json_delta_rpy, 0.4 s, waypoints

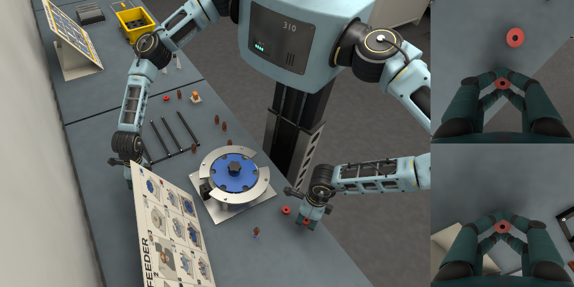R 528 -196 877, 0 1 -100, -82 -57 -1, 0, tips 19 -4 130, 19 7 130, -19 2 128, -19 -5 130. L 253 289 887, 0 0 -100, -96 -27 0, 0, tips 20 2 130, 19 -4 130, -19 -2 129, -19 5 130. Base. Camera 742 397 1753, -45 -47 -76, -70 71 -2

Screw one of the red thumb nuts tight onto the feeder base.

{"right": {"position": {"x": -0.1, "y": 0.0, "z": 0.0}, "thumb": {"thumb_x": -0.3, "thumb_y": 5.9, "thumb_z": -3.0}, "index": {"index_x": 0.0, "index_y": -10.9, "index_z": -5.8}, "middle": {"middle_x": 0.0, "middle_y": -6.3, "middle_z": -3.1}, "ring": {"ring_x": 0.0, "ring_y": 10.0, "ring_z": -5.2}}, "left": {"position": {"x": 19.5, "y": -27.8, "z": 58.6}, "rotation": {"roll": -0.1, "pitch": 0.0, "yaw": 12.4}, "thumb": {"thumb_x": -1.0, "thumb_y": -6.1, "thumb_z": -3.0}, "index": {"index_x": 0.0, "index_y": 10.0, "index_z": -5.0}, "middle": {"middle_x": 0.0, "middle_y": 8.0, "middle_z": -4.0}, "ring": {"ring_x": 0.0, "ring_y": -8.1, "ring_z": -4.0}}, "base": {"forward": 0.1, "left": 0.0, "turn_left": 0.0}}
